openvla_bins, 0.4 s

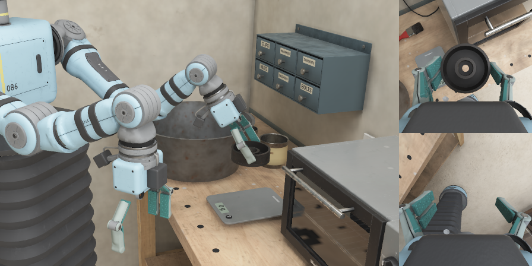R -104 174 843, -2 94 35, -44 30 -84, 120. L 125 42 1167, 52 82 24, -11 35 -93, 95. Camera 702, 1 -94 -35

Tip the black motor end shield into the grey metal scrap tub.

128 128 128 128 128 128 255 129 126 134 128 125 125 180
